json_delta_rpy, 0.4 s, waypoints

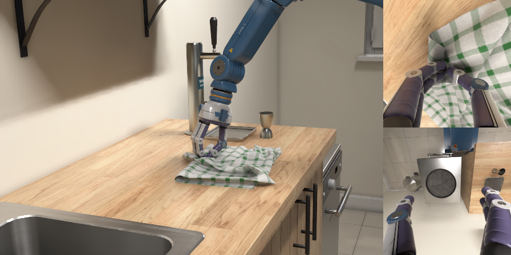R 532 -233 1334, 0 0 -100, 0 100 0, 126, tips 0 -75 146, 12 74 147, -12 74 147. L 613 447 932, 19 24 -95, -59 -75 -31, 1, tips 0 8 145, 12 -10 146, -12 -10 146. Camera 76 1709 1340, 40 -88 -23, -91 -41 -4

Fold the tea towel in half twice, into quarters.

{"right": {"position": {"x": 0.2, "y": -0.2, "z": -0.1}}, "left": {"position": {"x": -1.6, "y": -1.6, "z": -0.9}, "rotation": {"roll": 0.1, "pitch": 0.0, "yaw": 0.0}, "grip": 0.00, "thumb": {"thumb_x": 0.0, "thumb_y": -6.0, "thumb_z": 1.1}, "index": {"index_x": 0.0, "index_y": 7.6, "index_z": 0.2}, "middle": {"middle_x": 0.0, "middle_y": 7.0, "middle_z": 0.5}}}
